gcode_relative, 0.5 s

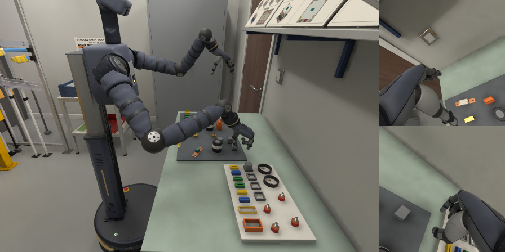R 624 -322 81, 0 0 -100, 98 -19 0, 23, tips 15 20 124, 15 73 125, 7 43 71, -10 40 62, -22 39 56. L 615 70 340, 0 0 -100, -100 0 0, 96, tips 15 12 123, 21 -106 124, 4 -106 125, -13 -107 122, -28 -104 102. Base. Camera 288 -1043 572, 11 88 -45, 99 -12 0

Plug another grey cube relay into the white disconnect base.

T1 G91 G1 X-1.5 Y75.4 Z-15.5 A0.1 B0.1 C-4.1 S23.6
T1 M100 (middle) 0.0 0.7 1.0
T1 M100 (ring) 0.1 0.1 1.7
T1 M100 (little) 0.6 0.2 1.1
